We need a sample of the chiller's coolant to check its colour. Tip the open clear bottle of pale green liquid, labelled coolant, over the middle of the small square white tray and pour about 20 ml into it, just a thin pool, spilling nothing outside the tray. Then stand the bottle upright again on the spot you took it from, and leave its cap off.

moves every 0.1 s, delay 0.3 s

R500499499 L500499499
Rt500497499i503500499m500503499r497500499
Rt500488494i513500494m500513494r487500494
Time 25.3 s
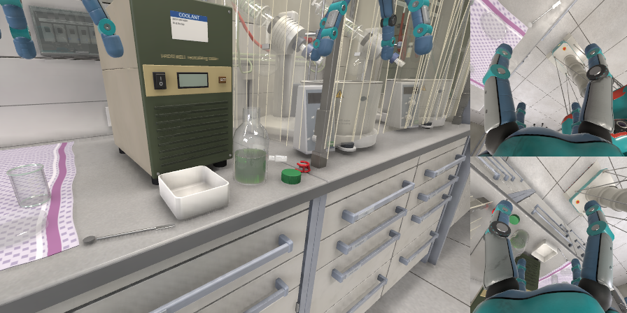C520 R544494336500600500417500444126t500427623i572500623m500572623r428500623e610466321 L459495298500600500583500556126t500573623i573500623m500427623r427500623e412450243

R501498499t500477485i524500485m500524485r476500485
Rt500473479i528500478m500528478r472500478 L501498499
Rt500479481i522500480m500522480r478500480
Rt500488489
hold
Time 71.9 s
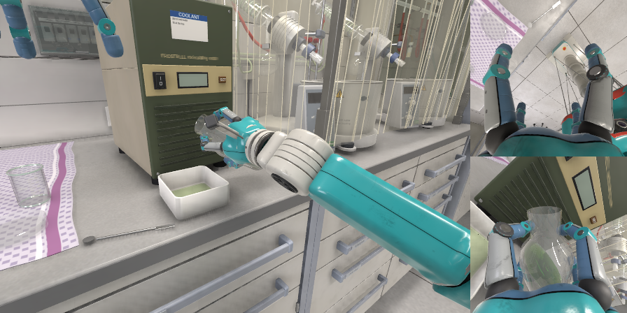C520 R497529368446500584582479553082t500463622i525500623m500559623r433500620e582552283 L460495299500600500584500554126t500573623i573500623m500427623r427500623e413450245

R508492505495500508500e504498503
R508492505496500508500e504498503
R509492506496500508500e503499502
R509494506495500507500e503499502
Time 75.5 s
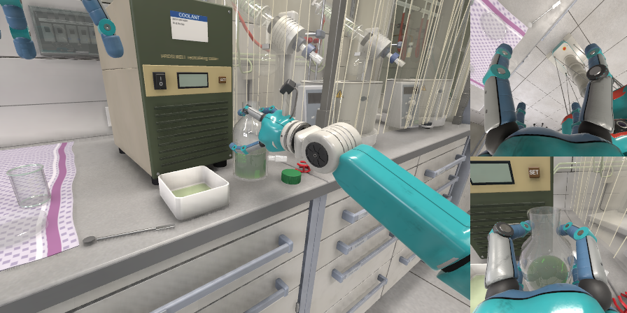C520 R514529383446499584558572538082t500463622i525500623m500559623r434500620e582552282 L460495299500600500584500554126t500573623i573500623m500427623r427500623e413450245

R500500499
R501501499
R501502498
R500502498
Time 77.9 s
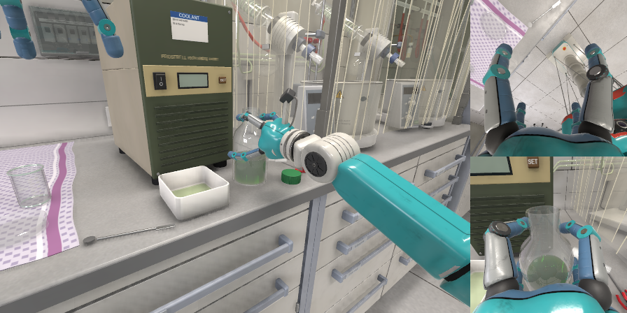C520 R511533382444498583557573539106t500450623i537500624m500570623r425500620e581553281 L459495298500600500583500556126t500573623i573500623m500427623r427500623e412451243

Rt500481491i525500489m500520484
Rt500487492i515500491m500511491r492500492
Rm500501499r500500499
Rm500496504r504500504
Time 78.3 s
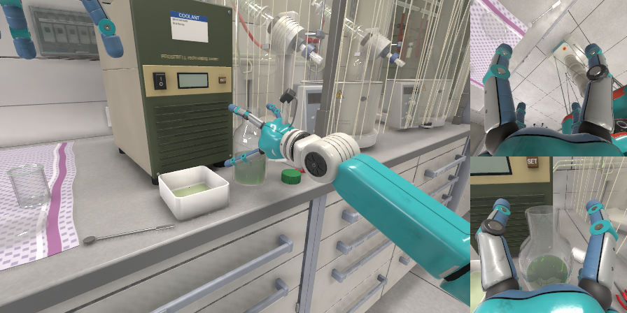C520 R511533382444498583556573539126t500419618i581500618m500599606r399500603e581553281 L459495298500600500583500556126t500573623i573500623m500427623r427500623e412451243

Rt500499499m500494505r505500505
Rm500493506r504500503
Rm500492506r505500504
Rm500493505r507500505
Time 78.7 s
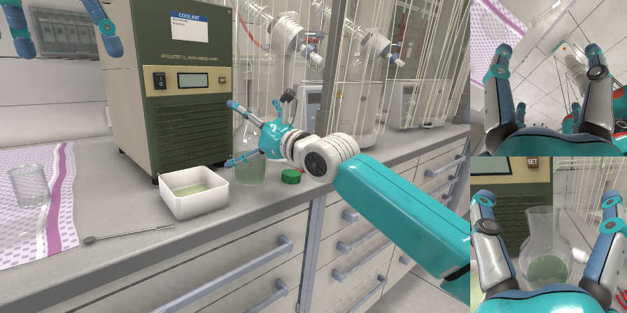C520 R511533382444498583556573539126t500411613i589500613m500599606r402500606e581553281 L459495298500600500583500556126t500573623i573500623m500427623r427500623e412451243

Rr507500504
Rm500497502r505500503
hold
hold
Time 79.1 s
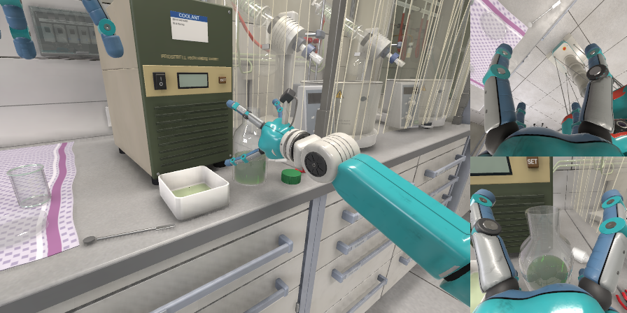C520 R511533382444498583556573539126t500411613i589500613m500591612r408500611e580553281 L459495298500600500583500556126t500573623i573500623m500427623r427500623e412451243

hold
hold
R501499498
R502498497
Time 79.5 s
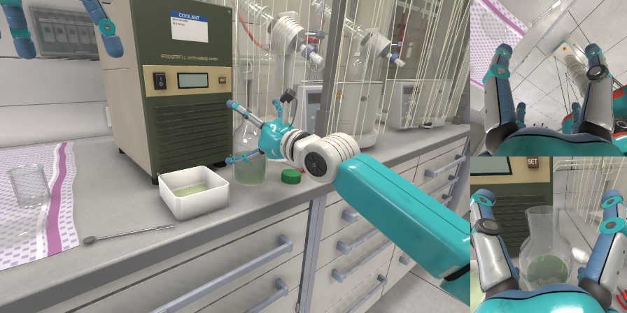C520 R511533382444498583556573539126t500411612i589500613m500589613r411500613e580553281 L459495298500600500583500556126t500573623i573500623m500427623r427500623e412451243

R504498494
R506498492
R508498489e509502492
R509497486e511502489
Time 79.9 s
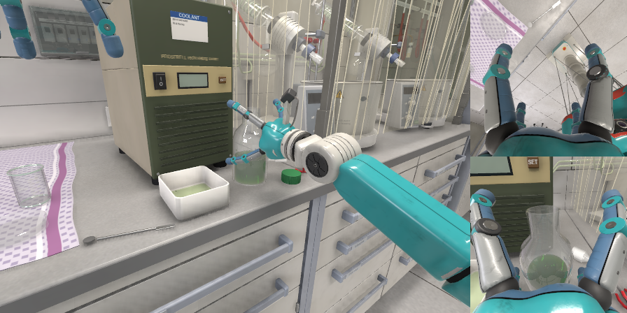C520 R512533381444498583556573539126t500411612i589500613m500589613r411500613e581554280 L459495298500600500583500556126t500573623i573500623m500427623r427500623e412451243

R510496483e511502486
R511495480e512502484
R512495480
R512496481
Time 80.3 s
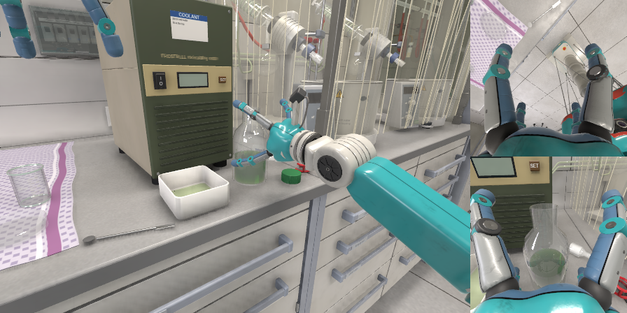C520 R515532375444498583556573539126t500411612i589500613m500589613r411500613e586554275 L459495298500600500583500556126t500573623i573500623m500427623r427500623e412450243

R513496481
R513496480
R513496481
R513497482
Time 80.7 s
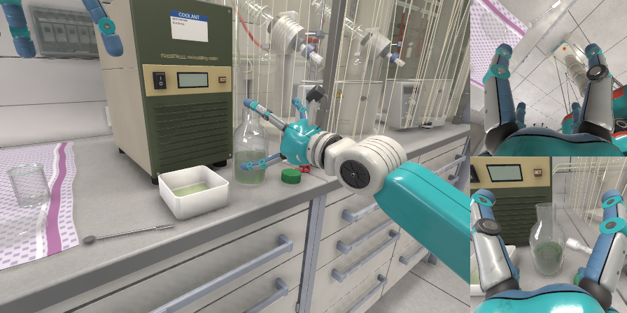C520 R521530367444498583556573539126t500411612i589500613m500589613r411500613e591555268 L459495298500600500583500556126t500573623i573500623m500427623r427500623e412450243

R512497483
R510497485
R507497488
R506497490e508497491
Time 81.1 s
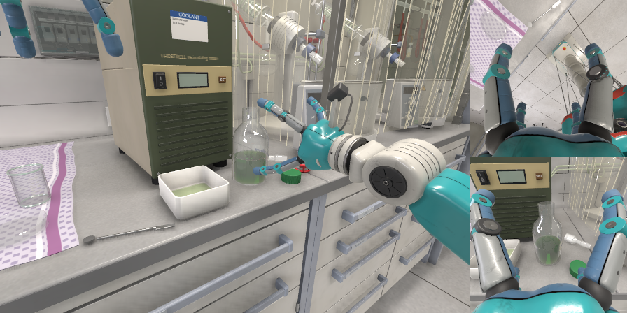C520 R526529359444498583557573539126t500411612i589500613m500589613r411500613e596554260 L459495298500600500583500556126t500573623i573500623m500427623r427500623e412450243

R504498493e506497494
R502498496e503499496
R501499497e501500498
hold
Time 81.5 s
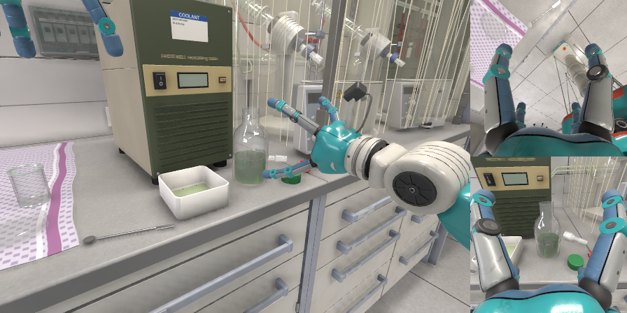C520 R529529355444498583556573539126t500411612i589500613m500589613r411500613e599553256 L459495298500600500583500556126t500573623i573500623m500427623r427500623e412450243

hold
hold
hold
hold
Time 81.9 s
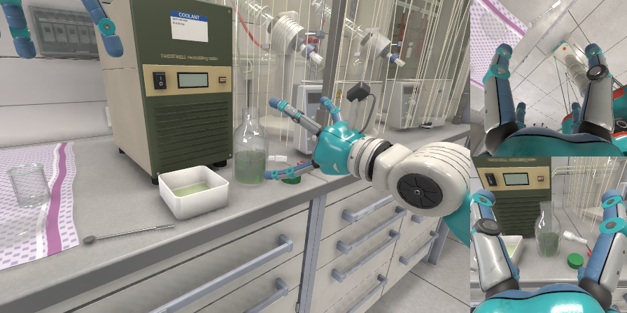C520 R529529354444498583556573539126t500411612i589500613m500589613r411500613e600553255 L459495298500600500583500556126t500573623i573500623m500427623r427500623e412450243

R500499501
hold
hold
hold
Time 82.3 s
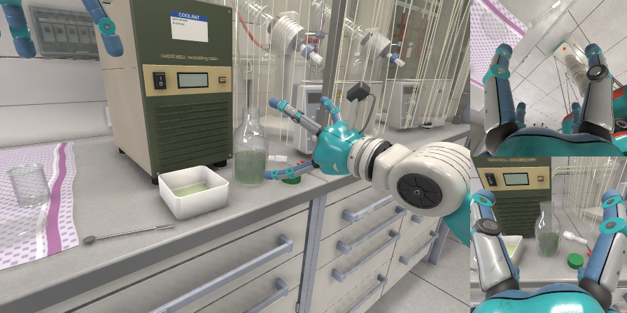C520 R529529355444498583556573539126t500411612i589500613m500589613r411500613e600553255 L459495298500600500583500556126t500573623i573500623m500427623r427500623e412450243

hold
hold
hold
hold
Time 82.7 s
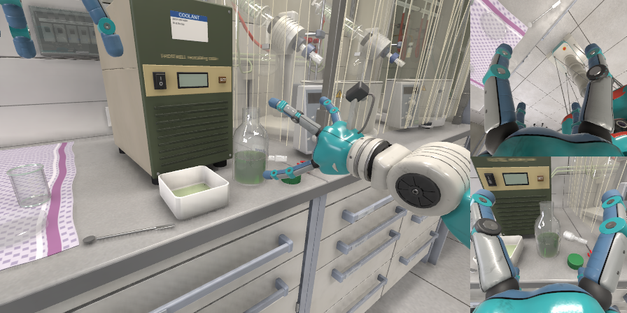C520 R529529355444498583556573539126t500411612i589500613m500589613r411500613e600553256 L459495298500600500583500556126t500573623i573500623m500427623r427500623e412450243

hold
hold
hold
hold
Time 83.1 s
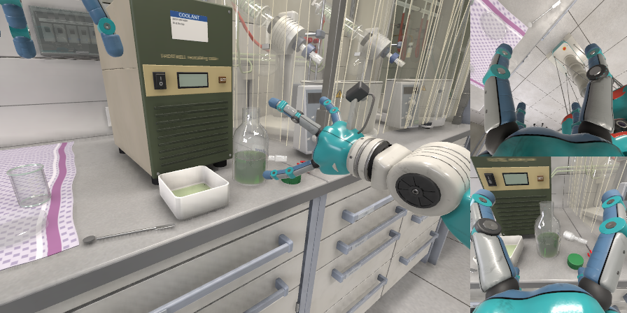C520 R529529355444498583556573539126t500411612i589500613m500589613r411500613e600553256 L459495298500600500583500556126t500573623i573500623m500427623r427500623e412450243

hold
hold
hold
hold
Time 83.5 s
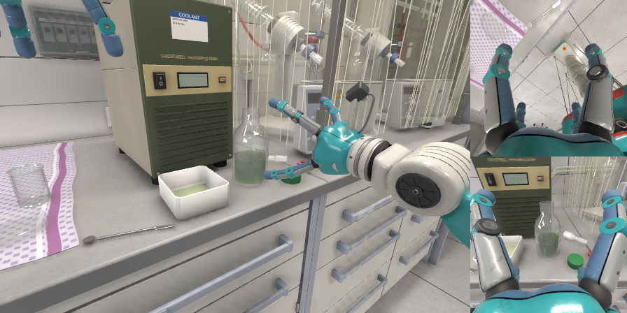C520 R529529355444498583556573539126t500411612i589500613m500589613r411500613e600553256 L459495298500600500583500556126t500573623i573500623m500427623r427500623e412450243

hold
hold
hold
hold
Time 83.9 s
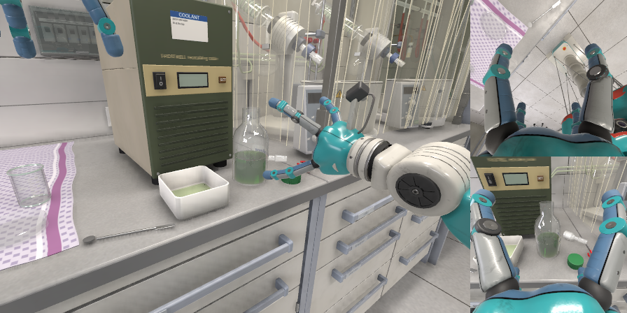C520 R529529355444498583556573539126t500411612i589500613m500589613r411500613e600553256 L459495298500600500583500556126t500573623i573500623m500427623r427500623e412450243

done
